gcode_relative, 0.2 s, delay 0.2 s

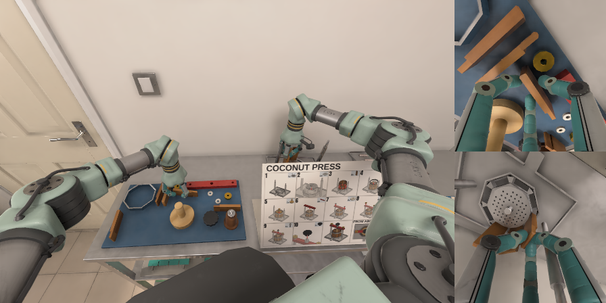R 501 -513 117, -1 -5 -100, 43 90 -5, 3, tips 0 -13 146, 5 5 145, -7 5 144. L 563 -22 38, 0 0 -100, 84 -54 0, 29, tips 0 23 147, 20 -11 147, -20 -11 146. Base. Head -24 41. Camera 104 -38 633, 68 -30 -67, -41 -91 0

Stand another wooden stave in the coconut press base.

T1 G91 G1 X0.0 Y0.0 Z0.0 A0.0 B0.0 C0.0 S5.4
T1 M100 (thumb) 0.0 -7.3 2.6
T1 M100 (index) 5.2 4.7 2.3
T1 M100 (middle) -5.6 3.2 2.1
T2 G91 G1 X0.0 Y0.0 Z0.0 A0.0 B0.0 C0.0 S17.4
T2 M100 (thumb) 0.0 2.3 -0.4
T2 M100 (index) 0.5 0.1 -0.8
T2 M100 (middle) -1.3 -1.0 -0.4
